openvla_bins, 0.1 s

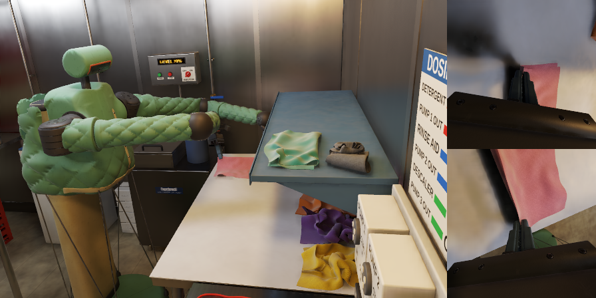R -14 41 1918, 25 96 -10, -32 -2 -95, 2. L 280 44 1855, 32 94 -13, -35 -1 -94, 2. Base. Camera 1646, -8 -94 -34

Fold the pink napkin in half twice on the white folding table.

129 130 133 124 129 128 0 130 131 133 126 128 132 0 128 128 128
